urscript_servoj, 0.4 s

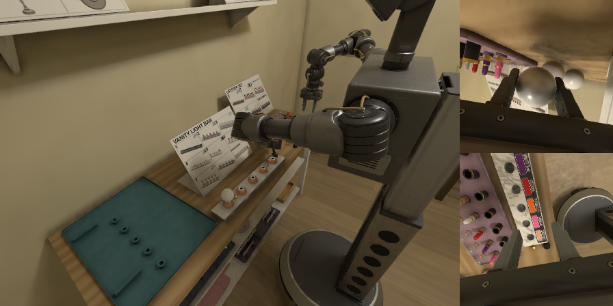R joints 115 68 -122 130 -78 2 62, 374 -421 181, 0 0 -100, -100 4 0, 45. L joints 76 -7 -131 83 7 -49 -70, 551 -174 51, 65 -58 -49, 66 75 0, 51. Torso joints 772. Base. Camera 65 755 722, 50 -63 -59, -81 -58 -7
servoj([2.0122, 1.1836, -2.1209, 2.2734, -1.3581, 0.0325, 1.0877]) # right
rq_move(151) # right
servoj([1.3251, -0.1283, -2.2832, 1.4557, 0.1159, -0.8496, -1.2293]) # left
rq_move(137) # left
set_torso([0.772])
set_base([0.000, 0.000, 0.0000])

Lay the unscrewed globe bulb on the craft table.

servoj([2.0120, 1.1842, -2.1211, 2.2726, -1.3580, 0.0328, 1.0865]) # right
servoj([1.2194, -0.1179, -2.2553, 1.3423, 0.2034, -0.7767, -1.3658]) # left
rq_move(145) # left
set_base([0.000, 0.000, 0.0001])
